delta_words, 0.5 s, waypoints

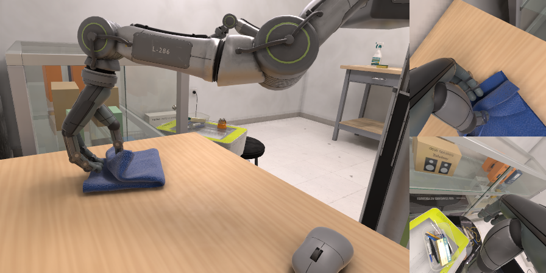R 6 99 1487, 0 100 0, -98 0 22, 114, tips 18 -13 147, 25 124 148, 5 125 149, -15 125 145, -33 123 122. L -204 245 560, 41 91 12, 87 -42 25, 31, tips 17 -31 148, 25 -80 149, 5 -80 149, -15 -79 145, -33 -81 130. Camera 577, 2 32 95, 100 -5 0

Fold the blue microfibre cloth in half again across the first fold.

R right 0 tipaway 0 L left 22 up 4 near 7 tipnear 3 tipleft 12 close 1t500499500i500500500m500501500r500499500l501499500
